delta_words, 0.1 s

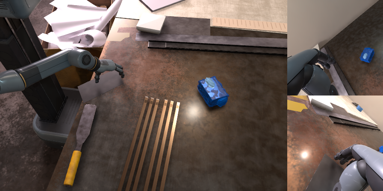R -176 844 748, -2 100 5, 87 -1 49, 96, tips 17 -13 122, 29 106 123, 6 107 125, -18 107 121. L 10 366 880, 0 100 0, -99 0 17, 96, tips 17 13 122, 29 -106 123, 6 -107 125, -18 -107 121. Camera 868, 0 80 60, 100 1 0

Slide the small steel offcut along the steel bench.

R left 1 down 9 near 1 ccw 1t500500500i500500500m500500500r500500500 L right 0
